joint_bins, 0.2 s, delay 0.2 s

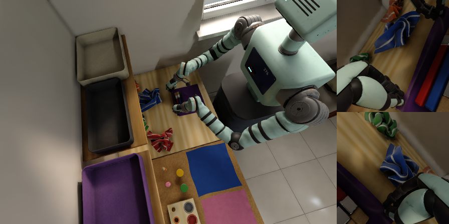R joints 13 26 -16 113 39 -92 56, 461 -225 37, 0 1 -100, 100 -1 0, 0, tips 13 38 102, 18 46 104, 3 43 103. L joints 41 11 -50 91 37 -87 64, 466 -51 37, 0 0 -100, -90 43 0, 0, tips 13 -35 105, 18 -43 106, 5 -40 105. Torso joints 273. Base. Camera 568 332 955, -4 -40 -92, -96 25 -7

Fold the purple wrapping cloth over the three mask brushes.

126 128 128 131 128 126 129 0 128 128 128 128 128 128 128 128 128 126 128 127 131 127 126 130 0 128 128 128 128 128 128 128 128 128 128 128 128 128
